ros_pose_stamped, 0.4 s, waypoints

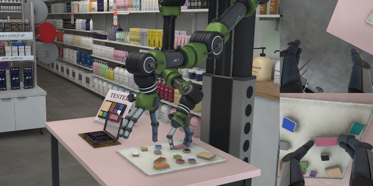R 285 17 882, 0 0 -100, -99 16 0, 67, tips 0 -43 145, 12 41 147, -12 41 147. L 736 220 1065, 30 0 -95, -95 0 -30, 126, tips 0 75 145, 12 -74 147, -12 -74 147. Base. Camera 1583 1071 1439, -69 -70 -19, -71 70 1
right_pose: {position: {x: 0.2846, y: 0.0173, z: 0.8821}, orientation: {x: -0.650, y: 0.760, z: 0.000, w: 0.002}}
right_gripper: {position: 0.0667}
right_thumb: {thumb_x: 0.0000, thumb_y: -0.0427, thumb_z: 0.1453}
right_index: {index_x: 0.0115, index_y: 0.0411, index_z: 0.1465}
right_middle: {middle_x: -0.0115, middle_y: 0.0412, middle_z: 0.1465}
left_pose: {position: {x: 0.7355, y: 0.2203, z: 1.0652}, orientation: {x: -0.699, y: 0.699, z: -0.107, w: 0.108}}
left_gripper: {position: 0.1261}
left_thumb: {thumb_x: 0.0000, thumb_y: 0.0752, thumb_z: 0.1454}
left_index: {index_x: 0.0115, index_y: -0.0741, index_z: 0.1465}
left_middle: {middle_x: -0.0115, middle_y: -0.0741, middle_z: 0.1465}
base: {forward: 0.0000, left: 0.0000, turn_left: 0.000}

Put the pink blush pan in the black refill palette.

right_pose: {position: {x: 0.2847, y: 0.0172, z: 0.8820}, orientation: {x: -0.650, y: 0.760, z: 0.000, w: 0.002}}
right_gripper: {position: 0.0412}
right_thumb: {thumb_x: 0.0000, thumb_y: -0.0332, thumb_z: 0.1451}
right_index: {index_x: 0.0115, index_y: 0.0336, index_z: 0.1466}
right_middle: {middle_x: -0.0115, middle_y: 0.0335, middle_z: 0.1466}
left_pose: {position: {x: 0.7354, y: 0.2201, z: 1.0652}, orientation: {x: -0.699, y: 0.699, z: -0.107, w: 0.108}}
base: {forward: 0.0001, left: 0.0000, turn_left: 0.000}
